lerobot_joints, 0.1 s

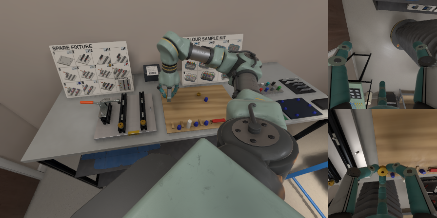R joints 70 70 -59 119 -138 130 -19, 394 -372 133, 0 0 -100, -94 -33 0, 19, tips 0 -17 146, 16 9 146, -14 8 146. L joints -3 128 24 125 -79 100 -79, 307 332 324, 0 0 -100, 0 -100 0, 142, tips 0 82 147, 71 -41 147, -71 -41 147. Torso joints 380. Base. Head -43 49. Camera 82 -54 552, 48 -45 -75, -68 -74 0
{"right_j1.pos": 69.6, "right_j2.pos": 69.8, "right_j3.pos": -59.0, "right_j4.pos": 119.2, "right_j5.pos": -137.6, "right_j6.pos": 130.2, "right_j7.pos": -19.1, "right_grip.pos": 13, "right_thumb_x.pos": 0.0, "right_thumb_y.pos": -17.5, "right_thumb_z.pos": 146.0, "right_index_x.pos": 16.2, "right_index_y.pos": 8.9, "right_index_z.pos": 145.9, "right_middle_x.pos": -14.1, "right_middle_y.pos": 8.5, "right_middle_z.pos": 146.0, "left_j1.pos": -2.9, "left_j2.pos": 127.5, "left_j3.pos": 23.8, "left_j4.pos": 124.6, "left_j5.pos": -79.4, "left_j6.pos": 99.8, "left_j7.pos": -79.4, "left_grip.pos": 100, "left_thumb_x.pos": 0.0, "left_thumb_y.pos": 82.0, "left_thumb_z.pos": 146.6, "left_index_x.pos": 71.1, "left_index_y.pos": -41.0, "left_index_z.pos": 146.5, "left_middle_x.pos": -71.1, "left_middle_y.pos": -41.0, "left_middle_z.pos": 146.5, "t1.pos": 380.0, "forward.pos": 0.0, "left.pos": 0.0, "turn_left.pos": 0.0, "pan.pos": -42.6, "tilt.pos": 48.8}

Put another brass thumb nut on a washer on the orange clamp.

{"right_j1.pos": 76.7, "right_j2.pos": 60.1, "right_j3.pos": -65.3, "right_j4.pos": 116.1, "right_j5.pos": -138.4, "right_j6.pos": 131.7, "right_j7.pos": -35.0, "right_grip.pos": 3, "right_thumb_x.pos": 0.0, "right_thumb_y.pos": -6.0, "right_thumb_z.pos": 140.8, "right_index_x.pos": 0.2, "right_index_y.pos": -0.4, "right_index_z.pos": 136.8, "right_middle_x.pos": 0.7, "right_middle_y.pos": 2.1, "right_middle_z.pos": 138.8, "left_j1.pos": -2.8, "left_j2.pos": 127.4, "left_j3.pos": 23.8, "left_j4.pos": 124.7, "left_j5.pos": -79.4, "left_j6.pos": 99.9, "left_j7.pos": -79.4, "left_grip.pos": 100, "left_thumb_x.pos": 0.0, "left_thumb_y.pos": 82.0, "left_thumb_z.pos": 146.6, "left_index_x.pos": 71.1, "left_index_y.pos": -41.0, "left_index_z.pos": 146.5, "left_middle_x.pos": -71.1, "left_middle_y.pos": -41.0, "left_middle_z.pos": 146.5, "t1.pos": 380.0, "forward.pos": 0.0, "left.pos": 0.1, "turn_left.pos": 0.0, "pan.pos": -42.6, "tilt.pos": 48.8}
